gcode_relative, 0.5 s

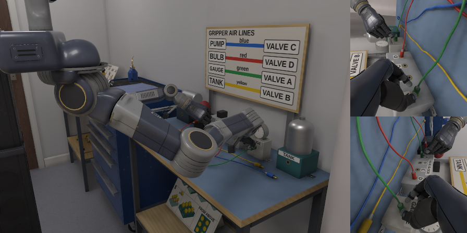R 697 -181 63, 71 1 -71, -1 100 0, 6, tips 15 33 123, 16 62 126, 7 45 63, -10 43 56, -22 41 51. L 698 89 64, 71 -1 -70, 2 100 0, 6, tips 16 -33 124, 15 -62 126, 7 -45 63, -10 -43 56, -22 -41 51. Base. Camera -53 -874 495, 49 82 -30, 86 -52 -2

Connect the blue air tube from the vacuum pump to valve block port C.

T1 G91 G1 X-31.9 Y0.3 Z31.9 A-0.2 B0.0 C-17.6 S15.3
T1 M100 (thumb) -0.1 -4.7 0.9
T1 M100 (index) -0.9 3.4 -0.1
T1 M100 (middle) -0.9 -2.4 6.6
T1 M100 (ring) 0.4 -4.3 7.0
T1 M100 (little) -0.7 -1.4 6.2
T2 G91 G1 X-50.8 Y12.6 Z38.9 A0.2 B0.1 C19.8 S15.5
T2 M100 (thumb) 0.1 5.3 -0.1
T2 M100 (index) 1.0 -4.4 -1.1
T2 M100 (middle) 0.1 0.3 9.1
T2 M100 (ring) 0.1 2.1 6.4
T2 M100 (little) -0.1 1.6 5.2
